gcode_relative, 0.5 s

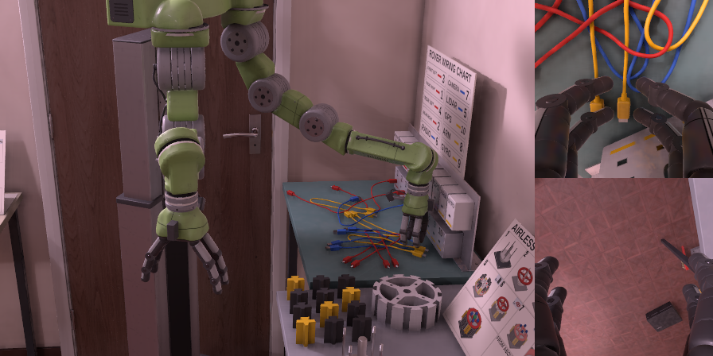R 297 -618 265, 0 0 -100, 100 7 0, 126, tips 18 -74 147, 18 74 147, -18 74 147, -18 -74 147. L 618 183 32, 0 0 -100, 13 99 0, 22, tips 19 19 147, 18 -19 147, -18 -18 146, -18 19 146. Base. Camera 847 -1629 918, -33 87 -37, 93 36 1

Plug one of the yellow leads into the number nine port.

T2 G91 G1 X2.1 Y1.2 Z-12.6 A-0.2 B-0.4 C-1.0 S21.9
